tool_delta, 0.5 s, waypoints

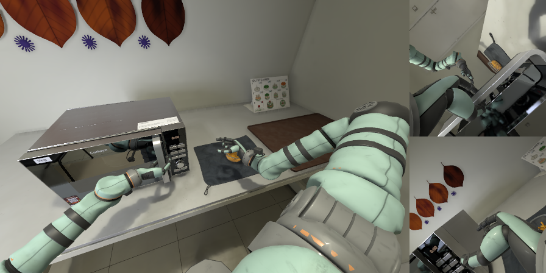R 60 368 440, -100 -2 6, 6 0 100, 38, tips 13 5 104, 13 74 106, 5 36 62. L -167 409 394, 16 8 98, -99 1 16, 5, tips 14 -33 102, 18 -50 104, 4 -51 103. Base. Head -38 36. Camera 1568, 0 59 80, 100 0 0

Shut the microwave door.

R500499501500500500501t500499500i500500500m500500500 L499504506498499501495t500497500i500506498m500501500 B500500500
